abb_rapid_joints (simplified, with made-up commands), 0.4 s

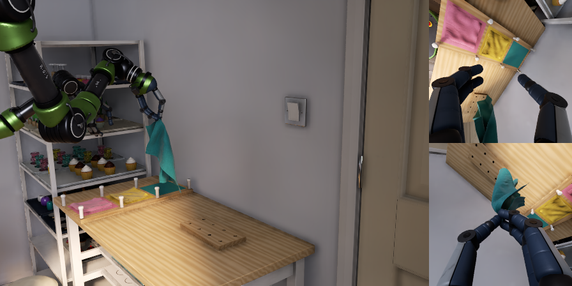R joints -37 24 100 -59 -98 -117, 590 -8 1168, 32 -16 -93, -63 70 -34, 0, tips 0 -6 146, 12 5 147, -12 5 148. L joints -7 -13 134 -27 -65 -149, 492 234 1107, 38 8 -92, 84 39 38, 60, tips 0 39 145, 12 -38 147, -12 -37 147. Torso joints 773. Base. Camera -136 -1302 1383, 59 78 -21, 80 -61 -3
T_ROB_R: MoveAbsJ [-37.3,24.4,100.4,-59.4,-98.3,-117.2], v10, fine, tool0;
T_ROB_R: g_MoveTo 0.0;
T_ROB_R: Set_thumb [0.0,-5.5,146.3];
T_ROB_R: Set_index [11.5,4.7,146.8];
T_ROB_R: Set_middle [-11.5,5.2,148.4];
T_ROB_L: MoveAbsJ [-7.0,-12.5,133.9,-26.9,-64.5,-149.1], v10, fine, tool0;
T_ROB_L: g_MoveTo 59.6;
T_ROB_L: Set_thumb [0.0,39.1,145.5];
T_ROB_L: Set_index [11.5,-37.8,146.7];
T_ROB_L: Set_middle [-11.5,-37.5,146.6];
Set_torso [773.5];
Set_base [0.0,0.0,0.0];

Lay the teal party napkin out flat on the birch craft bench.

T_ROB_R: MoveAbsJ [-37.2,24.3,100.5,-59.3,-98.3,-117.3], v20, fine, tool0;
T_ROB_R: Set_thumb [0.0,10.5,137.9];
T_ROB_R: Set_index [11.5,-6.5,141.4];
T_ROB_R: Set_middle [-11.5,-9.7,141.4];
T_ROB_L: MoveAbsJ [-6.9,-12.4,133.8,-26.8,-64.5,-149.1], v20, fine, tool0;
T_ROB_L: g_MoveTo 60.0;
T_ROB_L: Set_thumb [0.0,38.6,145.9];
T_ROB_L: Set_index [11.5,-38.6,146.7];
T_ROB_L: Set_middle [-11.5,-37.6,146.6];
Set_torso [780.5];
